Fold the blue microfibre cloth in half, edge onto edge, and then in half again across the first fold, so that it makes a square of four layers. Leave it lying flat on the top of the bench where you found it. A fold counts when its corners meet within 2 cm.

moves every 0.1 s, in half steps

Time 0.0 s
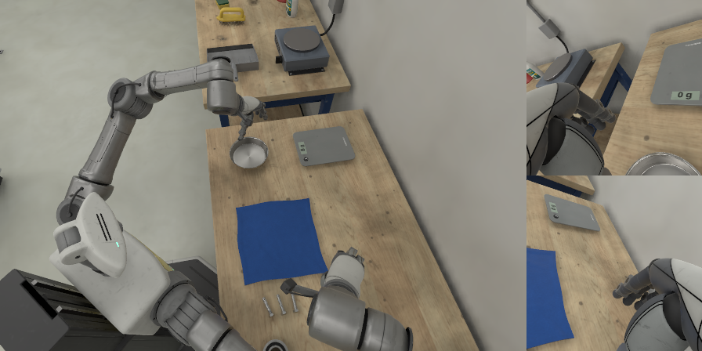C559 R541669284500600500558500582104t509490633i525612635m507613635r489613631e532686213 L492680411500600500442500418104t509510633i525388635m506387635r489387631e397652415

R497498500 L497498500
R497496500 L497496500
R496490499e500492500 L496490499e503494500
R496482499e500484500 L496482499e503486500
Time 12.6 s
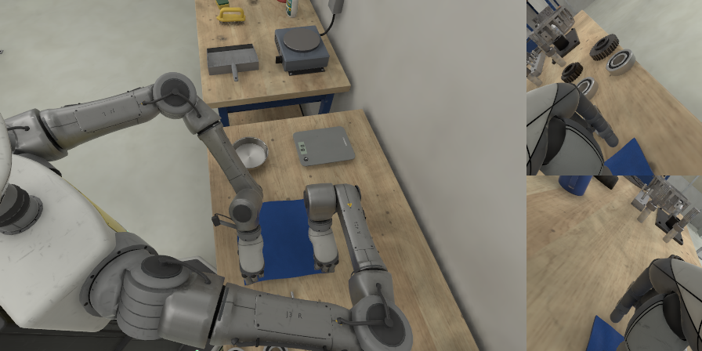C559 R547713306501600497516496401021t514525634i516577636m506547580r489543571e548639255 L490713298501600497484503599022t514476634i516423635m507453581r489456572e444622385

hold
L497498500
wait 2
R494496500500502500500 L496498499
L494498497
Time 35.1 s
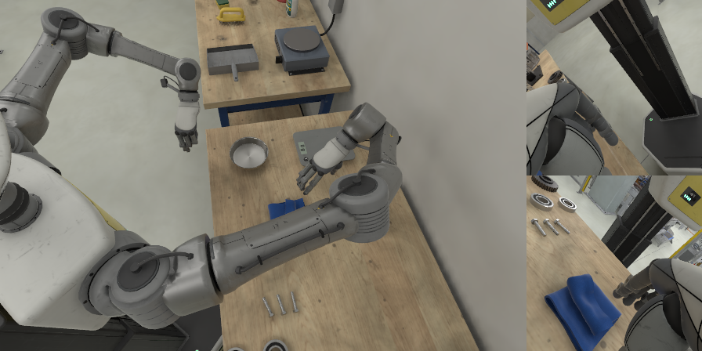C559 R546688361493600495415491448104t509490633i525613635m507613636r489613631e545614304 L438687399500600496509504600025t514478634i517421636m507453580r489457571e364611434

R479508478500510492500
R472514466500518489500
R466518457500522486500
R462522450498526484500
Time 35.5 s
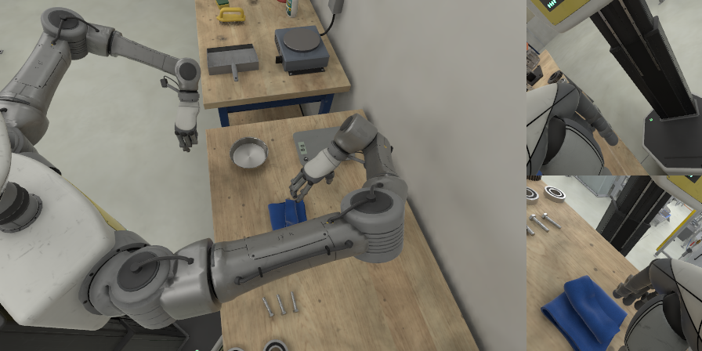C559 R540692354502600495409500460104t509490633i525612635m507613636r489613631e547611295 L438687399500600496509504600025t514478634i517421636m507453580r489457571e364611434

R456524448498528482500
R453526445498530482500
R453528445499530483500
R459540450500526486500
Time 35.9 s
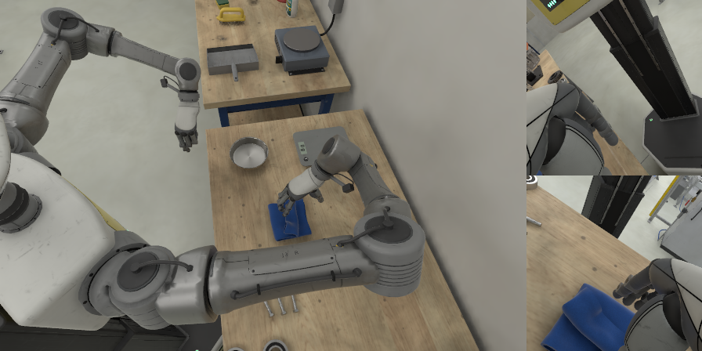C559 R531699342515599492403513480104t509490633i525612635m507613636r489613631e550608282 L438687399500600496509504600025t514478634i517421636m507453580r489457571e364611434

R468554459498522487500e504508479
R481558474498514493500e501516501
R493552488
R503536497
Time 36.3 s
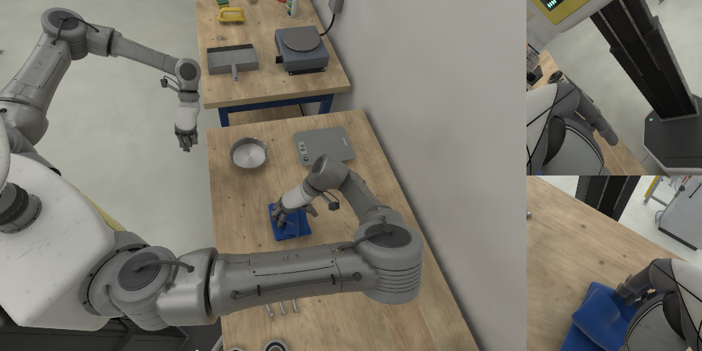C559 R528711338519598489402517488104t509490633i525612635m507613636r489613631e550611279 L438687399500600496509504600025t514478634i517421636m507453580r489457571e364611434

R510520501
R517510499
R523506499
R530502503501500499500
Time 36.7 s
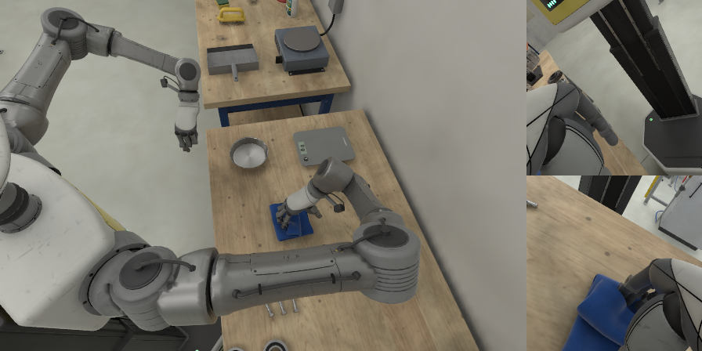C559 R533713338518598489402517488104t509490633i525612635m507613635r489614631e550613280 L438687399500600496509504600025t514478634i517421636m507453580r489457571e364611434

R533500506
R536498506
R535494503m500499500
R537490504
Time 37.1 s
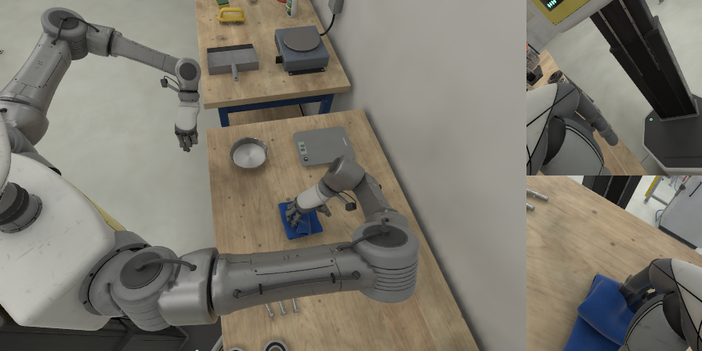C559 R541713339518598490402517488104t509490633i525612635m507613635r489614631e550614280 L438687399500600496509504600025t514478634i517421636m507453580r489457571e364611434

R538488503
R540488504
R540486504
R540482504
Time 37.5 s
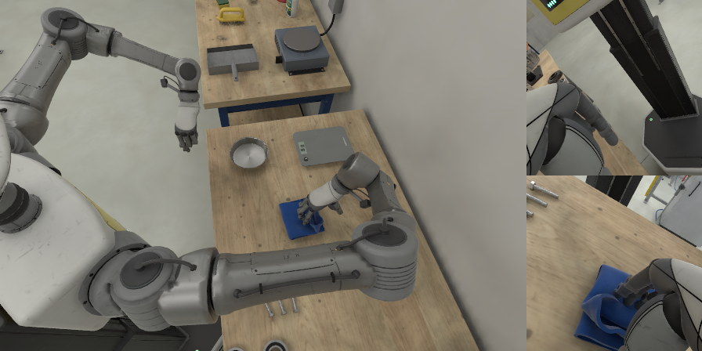C559 R551710340518598490402517488104t509490633i525612635m507612635r489614631e550614281 L438687399500600496509504600025t514478634i517421636m507453580r489457571e364611434

R538478506
R529468510
R516454515500496500500t501504501i500499500m500499500r500499500
R501446525500488506500i500496501m500496500r500495500
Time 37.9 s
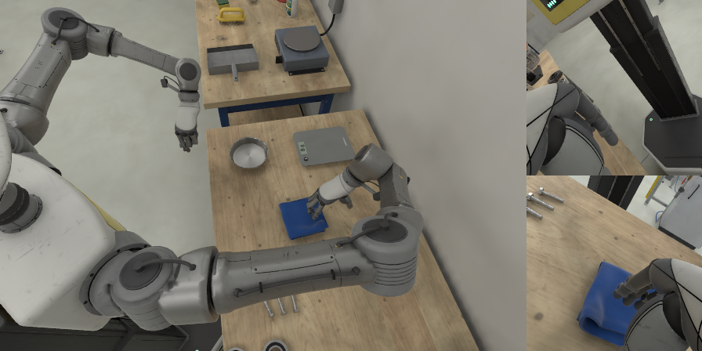C559 R557703343518598491402516486103t509492633i525611635m507612635r489613631e550613282 L438687399500600496509504600025t514478634i517421636m507453580r489457571e364611434

R490448534500480511500t500508502i500497501m500498500r500493500
R483458539501476517500t500501500i500499500r500499500
R479466540502472518500t500503500i500496500m500497500r500499500
R476470538502470518500t501505499i500493499m500494500r500496500
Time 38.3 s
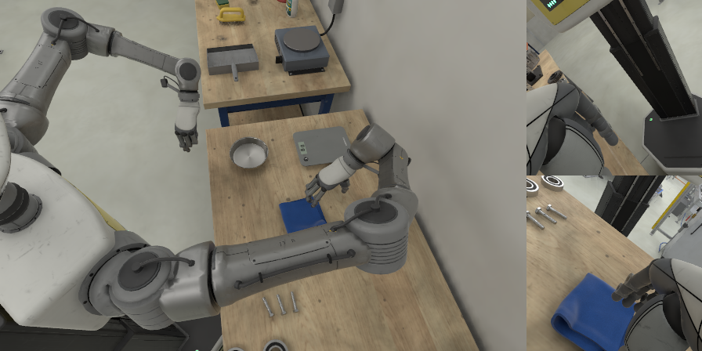C559 R553694352506600495405504468094t510497634i525606636m507608635r489608631e548613291 L438687399500600496509504600025t514478634i517421636m507453580r489457571e364611434

R477472536501472517500t501508500i500491500m500491500r500494500
R478476532499476516500t501508500i500491500m500490500r500492500
R480478528500478514500t501504500i500495500m500495500
R484482520502482510500t501504500i500496500m500495500r500495500
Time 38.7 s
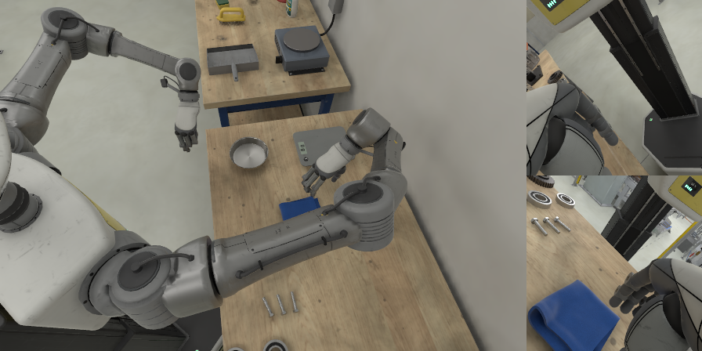C559 R549689359495600495413493451075t511505634i525596636m506598635r489599631e546614301 L438687399500600496509504600025t514478634i517421636m507453580r489457571e364611434

R488488516502488507500t500502500i500499500m500499500r500494500
R493492507500494503500t500512500i500493500m500496500
Rt500501500i500498500m500498500r500499500
R497498497500500500500t500506500i500497500m500497500r500499500
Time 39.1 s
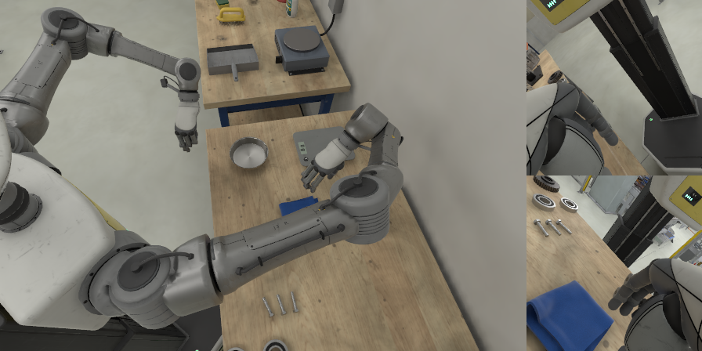C559 R548688361493600495415492447066t512511634i525592636m506595635r489595631e545615304 L438687399500600496509504600025t514478634i517421636m507453580r489457571e364611434

R497498497t499496500i500502500m500499500
hold
Rt499495500i499504500m500497499
Rt499492500i498508501m499479491r499487497
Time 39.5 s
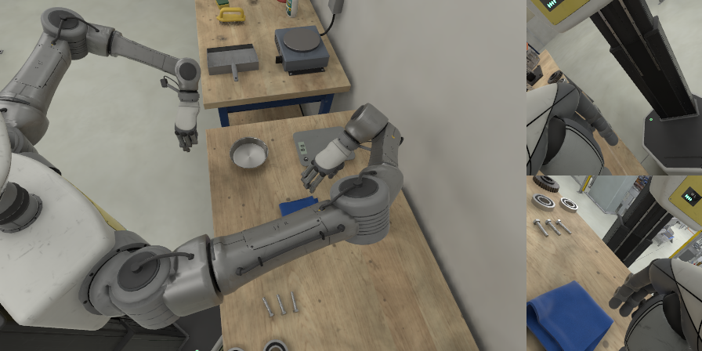C559 R547688361493600495415491448069t512508634i524595636m506591634r489593631e545615304 L438687399500600496509504600025t514478634i517421636m507453580r489457571e364611434

Rt498487500i495514500m499461473r499465484
Rt497485499i493512499m500461457r500453458
Rt498489499i494510498m501478458r501468451
Rt499494499r501487464
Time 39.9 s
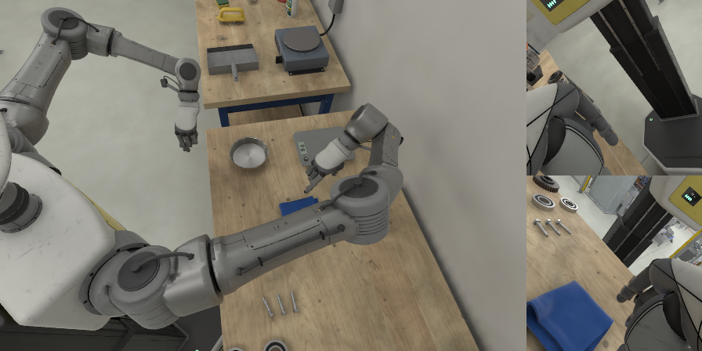C559 R547688361493600495415491448072t509491633i517611634m506547586r489544583e545615304 L438687399500600496509504600025t514478634i517421636m507453580r489457571e364611434

Rr501498485
Rm500500497r500499493
Rr500501496
R497498497500498500500t501504501i500495502
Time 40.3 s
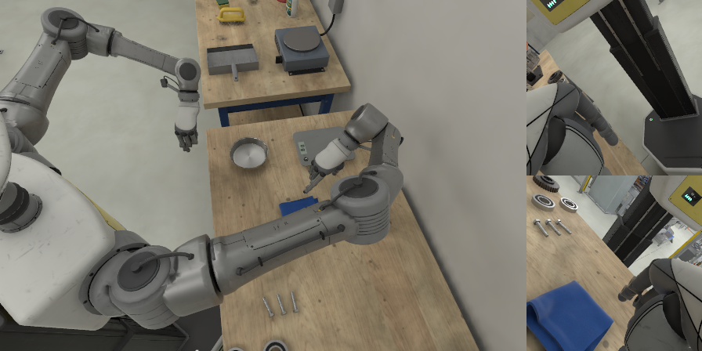C559 R547688360493600495415491447073t509490633i516612634m506547580r489543572e545615304 L438687399500600496509504600025t514478634i517421636m507453580r489457571e364611434

R497500497501490499500t501508501i500491501
R497502497503480497500t502510501i500489501
R497502497504474498500t502510500i500490500
R497502497504470498500t502510500i500491500e491494522
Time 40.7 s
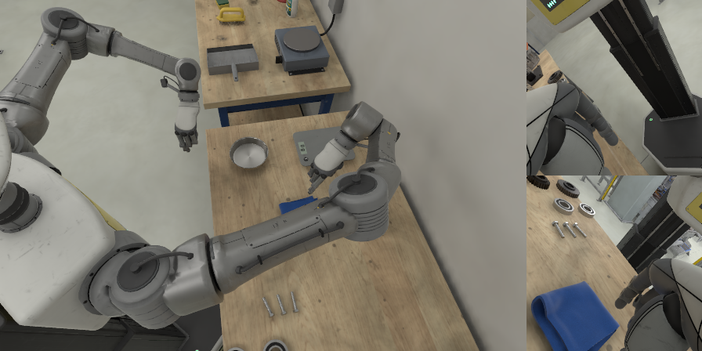C559 R548689360494600497424494435054t511503634i516598636m506547580r489544571e544614305 L438687399500600496509504600025t514478634i517421636m507453580r489457571e364611434

R496504496504466496500t502510500i500490500
R496502496504464496500t502510500i500490500
R496504496506462497500t502510500i500490500
R497504497506462497500t500499500i500500499
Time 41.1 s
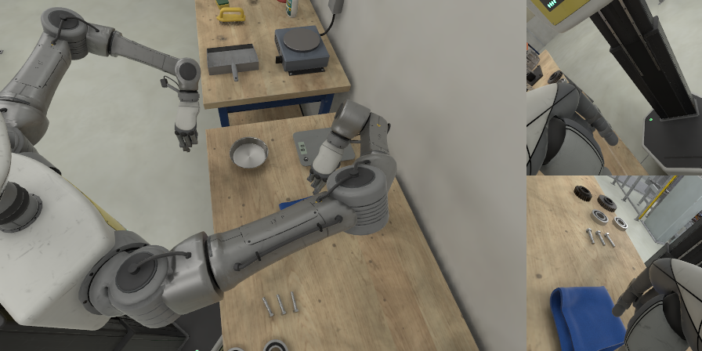C559 R547690360497600500445498416035t513515634i516586636m506547580r489544571e543611307 L438687399500600496509504600025t514478634i517421636m507453580r489457571e364611434

R497502497504464496500t500508499i501491499m500500499r500500499
R496502496504464496500t500499500i500498500m501500500r500499500
R497504494506464497500t500502500i500496500
R498504496506462497500t500502500m500500501
